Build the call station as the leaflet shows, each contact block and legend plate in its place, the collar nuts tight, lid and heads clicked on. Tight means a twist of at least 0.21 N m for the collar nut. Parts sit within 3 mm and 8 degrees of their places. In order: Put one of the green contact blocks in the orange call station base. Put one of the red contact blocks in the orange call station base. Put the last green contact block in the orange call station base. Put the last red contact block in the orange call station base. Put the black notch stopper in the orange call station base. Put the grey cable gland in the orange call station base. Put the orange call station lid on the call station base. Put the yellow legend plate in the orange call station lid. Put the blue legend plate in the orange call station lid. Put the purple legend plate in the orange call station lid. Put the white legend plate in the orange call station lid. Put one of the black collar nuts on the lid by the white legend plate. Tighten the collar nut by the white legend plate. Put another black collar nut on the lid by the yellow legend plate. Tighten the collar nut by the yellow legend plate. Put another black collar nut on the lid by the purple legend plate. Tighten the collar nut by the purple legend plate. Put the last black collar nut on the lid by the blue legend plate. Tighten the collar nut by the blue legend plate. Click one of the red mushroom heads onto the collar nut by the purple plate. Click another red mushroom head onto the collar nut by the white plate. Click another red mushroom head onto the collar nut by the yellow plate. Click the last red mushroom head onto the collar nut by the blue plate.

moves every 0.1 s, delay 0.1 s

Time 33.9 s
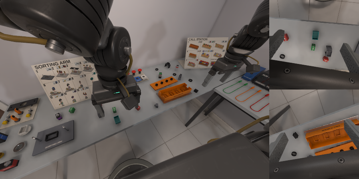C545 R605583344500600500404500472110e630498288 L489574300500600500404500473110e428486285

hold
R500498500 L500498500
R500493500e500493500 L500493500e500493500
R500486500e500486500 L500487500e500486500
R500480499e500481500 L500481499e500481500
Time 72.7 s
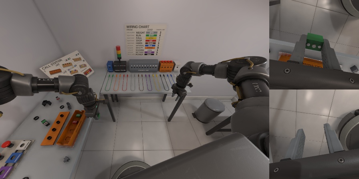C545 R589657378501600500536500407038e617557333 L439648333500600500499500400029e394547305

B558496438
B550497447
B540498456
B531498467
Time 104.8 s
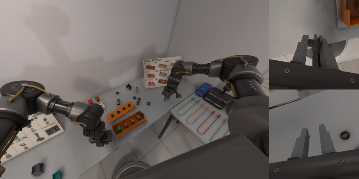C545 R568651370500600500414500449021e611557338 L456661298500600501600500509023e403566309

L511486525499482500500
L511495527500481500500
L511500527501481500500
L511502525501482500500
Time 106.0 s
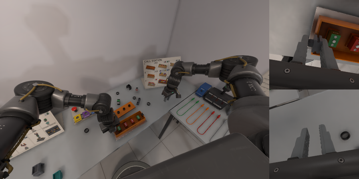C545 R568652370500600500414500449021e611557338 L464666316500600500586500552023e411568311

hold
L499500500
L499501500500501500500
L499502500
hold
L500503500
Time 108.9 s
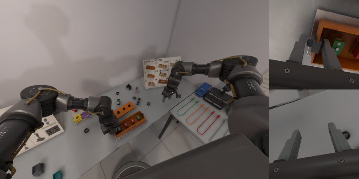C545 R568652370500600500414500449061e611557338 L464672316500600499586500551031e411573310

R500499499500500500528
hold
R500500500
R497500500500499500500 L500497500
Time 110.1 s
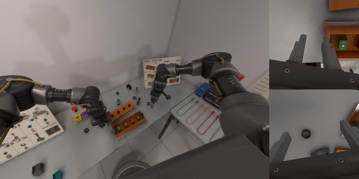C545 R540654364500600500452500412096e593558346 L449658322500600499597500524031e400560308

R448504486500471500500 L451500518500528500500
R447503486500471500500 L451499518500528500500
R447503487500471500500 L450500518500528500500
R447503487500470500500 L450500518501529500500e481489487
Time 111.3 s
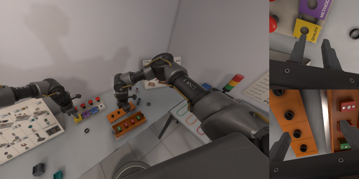C545 R483660350500600500557500418096e536560348 L392660344500600500563500423031e378555295

L492507503
R501500499
hold
L500500500
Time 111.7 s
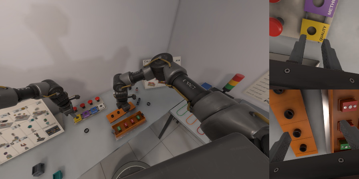C545 R482660350500600500559500419096e535560348 L387663345500600500555500417031e378558295

hold
hold
R495504508
R488510516
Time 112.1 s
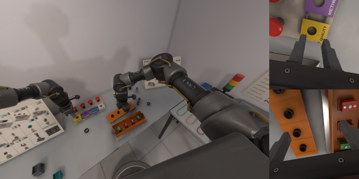C545 R482660350500600500558500419096e535560348 L387663345500600500556500417031e378558295

R482517523
R480523526
R485529520501499500500 L500500500
R492532511
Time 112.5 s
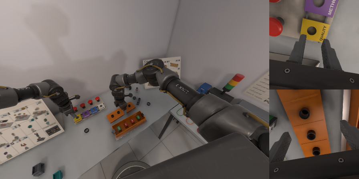C545 R475668360500600499559499419096e527565344 L387663345500600500556500417031e378558295

R498527504
R500519501
R500510500
hold
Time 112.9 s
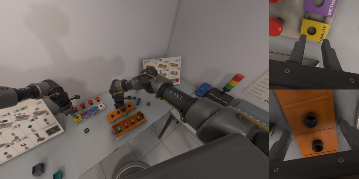C545 R474678361500600500559500419096e521574341 L387663345500600500556500417031e378558295

R500500500
hold
R500500500500500500460
R500500500500500500460
R500500500500500500460
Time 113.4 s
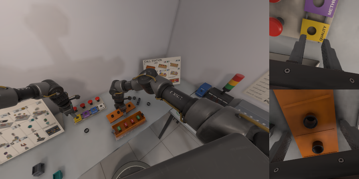C545 R474678361500600500559500419093e521575340 L387663345500600500556500417031e378558295

R500500500500500500460
R500500500500500500490
R500500499500500500490
R500498499500500500490
R500488500
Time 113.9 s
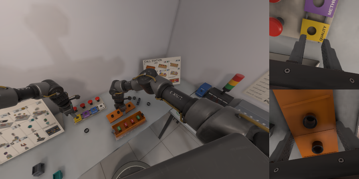C545 R474678361500600500559500419079e521575340 L387663345500600500556500417031e378558295

R501476500
R501463499
R504456495500501500500
R510459484e521468512
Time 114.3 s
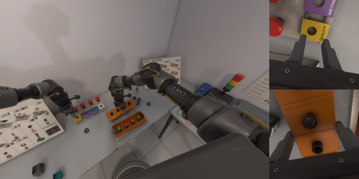C545 R474667361500600501559501419079e524569343 L387663345500600500556500417031e378558295

R519468471500502500500e528474513
R525483461499503500500e530486511
R528494457499503500500e526497509
R530500454499503499500e522502506
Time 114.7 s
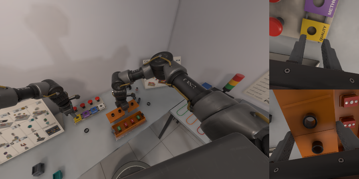C545 R482656348500600501556501417079e534558348 L387663345500600500556500417031e378558295

R529501454499503499500e519504505 Le499503499
R528501454499503500500e514505503
R528502456499503500500
R523503464
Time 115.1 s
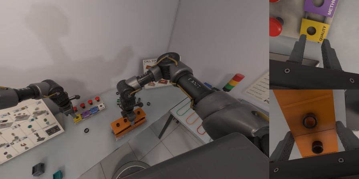C545 R493657329500600501553501415079e543560350 L387663345500600500556500417031e378559295

R518509471499502500500
R510512483
R505513492
R502508497
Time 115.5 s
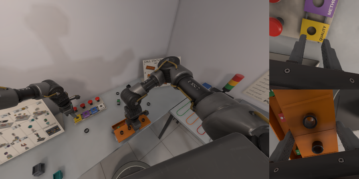C545 R499661319500600500551500414079e545565350 L387663345500600500556500417031e378559295

hold
R500500500
hold
R499500502
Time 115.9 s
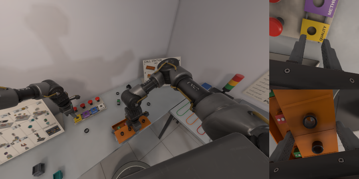C545 R500662319500600500551500414079e545567350 L387663345500600500556500417031e378559295

R493500510
R488502519501500499500
R484503525
R483504527
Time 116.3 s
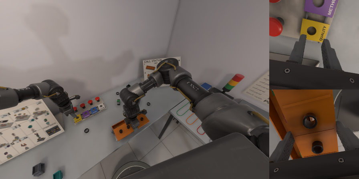C545 R497663324501600500551500414079e544567349 L387663345500600500556500417031e378559295

R486504521
R491505514
R496503507e495499499
hold
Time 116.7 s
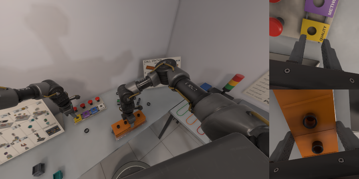C545 R492665332501600500551500414079e542567349 L387663345500600500556500417031e378559295

hold
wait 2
R501500499
R500501499
R500502499
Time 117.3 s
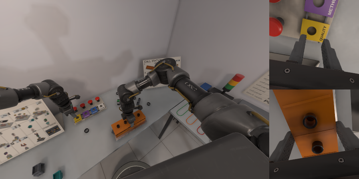C545 R492665332501600501551500414079e541566349 L387663345500600500556500417031e378558295

R500502500
R500503500
R500504500
R500504500
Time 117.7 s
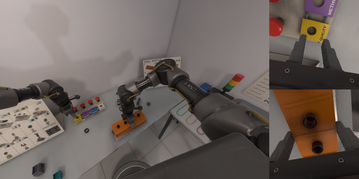C545 R492666332501600501551500414079e541567349 L387663345500600500556500417031e378558295

R501505500500500500500
R500499500
hold
hold
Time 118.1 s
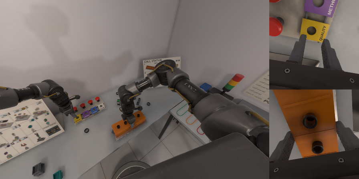C545 R492667333500600500551500414079e542568349 L387663346500600500556500417031e378559295

hold
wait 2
R500502500
R500504500
R500506500
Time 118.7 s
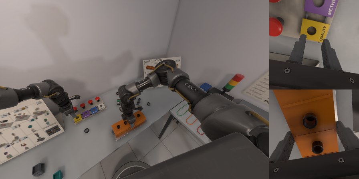C545 R492667332500600500551500414079e541568349 L387663345500600500556500417031e378558295

R500508500
R500509500
hold
R500505500
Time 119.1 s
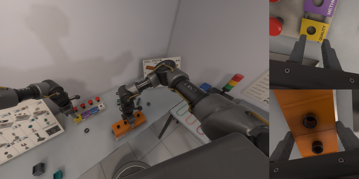C545 R491668333500600500551500414079e541569349 L387663346500600500556500417031e377559296

R500501500
R500500500
hold
hold
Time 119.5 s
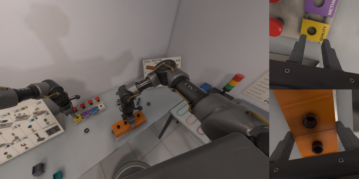C545 R492667332500600500551500414079e542568349 L387663345500600500556500417031e378558295

hold
R500503500
R500506500
R500509500
R500511500
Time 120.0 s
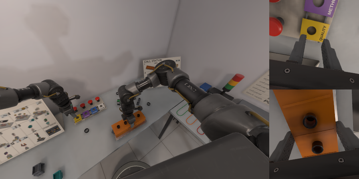C545 R491667333500600500551500414079e542568349 L387663346500600500556500417031e377558295

R500512500
hold
R500505500
R500500500
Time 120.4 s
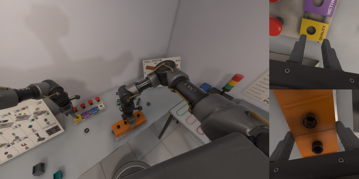C545 R491668333500600500551500414079e541569349 L387663346500600500556500417031e377559296

R500499500
hold
hold
R500499500500500500510 L500500500500500500540
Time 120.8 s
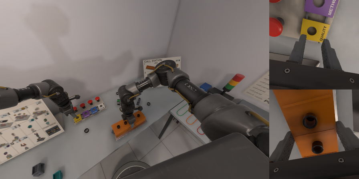C545 R492667332500600500551500414079e542569349 L387663345500600500556500417031e378558295

L500500500500500500540
L500500500500500500540
R500500499 L500500500500500500528
hold
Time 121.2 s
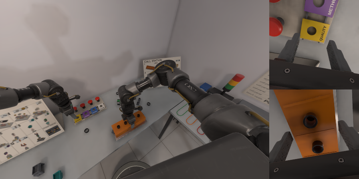C545 R492667332500600500551500414089e542569349 L387663345500600500556500417061e378558295

hold
R500493500 L500503500
R500482500 L500509500
R509474503 L500514499500500499500
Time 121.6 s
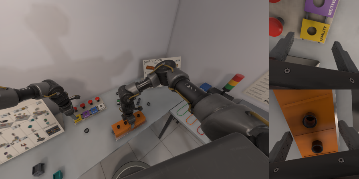C545 R492667332500600500551500414089e542568349 L387663346500600500556500417074e378559295

R524474508 L500516499
R538479513e541478508 L501516500
R548489517 L502516501
R553496518 L501515501e503517499
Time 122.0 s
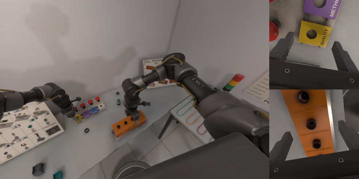C545 R500656335500600501551501414089e552559351 L387669346501600500556499417074e379563296

R555497519 L500513501
R555498519 L499511498
R554499518 L500506499
R554497519 L500501500
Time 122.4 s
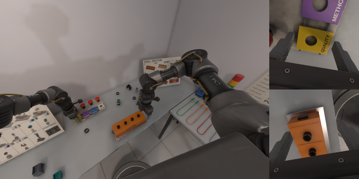C545 R520655342500600500551500414089e575557351 L387675346501600500556499417074e380570296

R554497518
R553497518e550493484
R553498518e547493481
R553497519e542493480 L500500500500500499500
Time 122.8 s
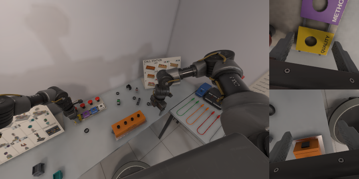C545 R545654350500600500551500414089e597555345 L387676345501600500556499417074e380570296

R550498517
R543496516
R533499510
R521499507
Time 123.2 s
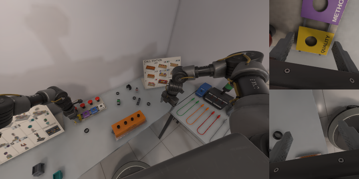C545 R566653357500600500551500414089e614553336 L387676346502600500556499417074e380570296

L499500500
hold
hold
R500500500
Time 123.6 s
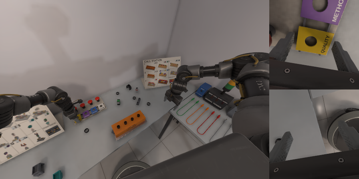C545 R571652359500600500551500414089e617553334 L387676346502600500556499417074e380570296

L500500499500500501500
L499501499
L499501500500500501500
R500500500499500500500 L499501500
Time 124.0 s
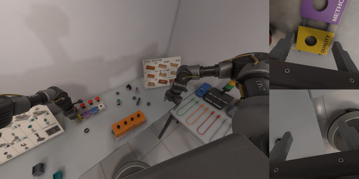C545 R571652359500600500551500414089e617553334 L387676345501600500556499417074e380570296

hold
hold
hold
L500500500500500500460
L500500500500500500460
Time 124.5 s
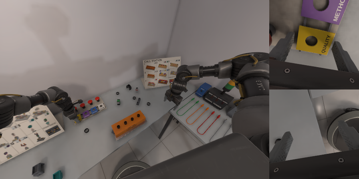C545 R571652359500600499551499414089e617553334 L386676345500600500556500417074e380570296

L500500500500500500460
L500500499500500500460
L500500499500500500490
L500500500500500500490
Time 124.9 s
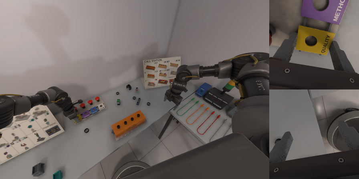C545 R571652359500600499551499414089e617553334 L386676345500600500556500417063e380570296

L500493500500500500490
L500482500
L503469500
R500499499 L509459499
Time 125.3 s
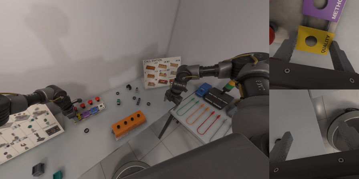C545 R571653359500600499551499414089e617553334 L386671345500600500556500417063e379567295

L521462496
L537474493500501500500
L550487491
L554494491
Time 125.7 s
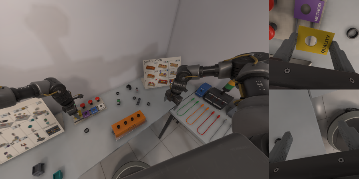C545 R571652359500600500551499414089e617553334 L398658343500600501555501416063e377558294

L554497491
L555499491500501500500
L554499490
L555499491500501499500
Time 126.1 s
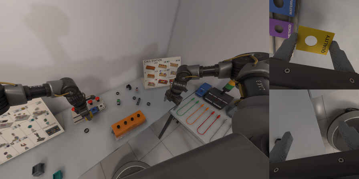C545 R571652359500600499551499414089e617553334 L420657339499600501554501416063e383557299

L555499491499501499500e531501519
L555498491
L554498491500501500500
L555498490
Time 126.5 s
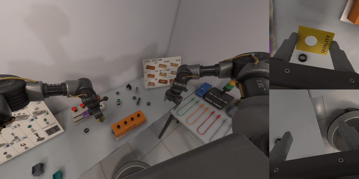C545 R571652359500600499551499414089e617552334 L443656335500600500553500416063e396558306

L554498490500501500500
L554498491
L555498491500501500500
L554498491
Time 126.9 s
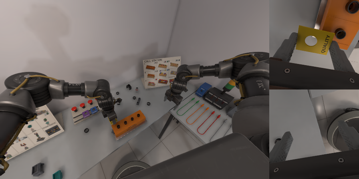C545 R571652359500600500551499414089e617552334 L466655331500600500552500415063e412559312

L548501492500501500500
L539507493
L526511496
L514514498
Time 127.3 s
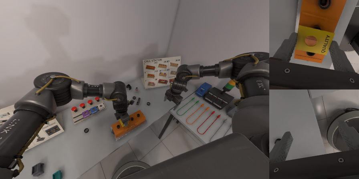C545 R571652359500600499551499414089e617552334 L483656328500600500551500414063e429562315

L504511499
L500506500
hold
hold
